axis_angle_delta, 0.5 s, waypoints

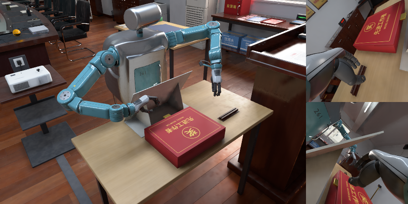R 397 -159 174, 8 73 -68, 9 68 73, 35, tips 15 22 124, 21 72 125, 4 72 125. L 478 247 142, 0 0 -100, -82 58 0, 36, tips 15 -21 124, 21 -72 125, 4 -72 125. Base. Camera 1226 -771 854, -68 50 -53, 62 79 -5

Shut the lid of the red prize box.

done
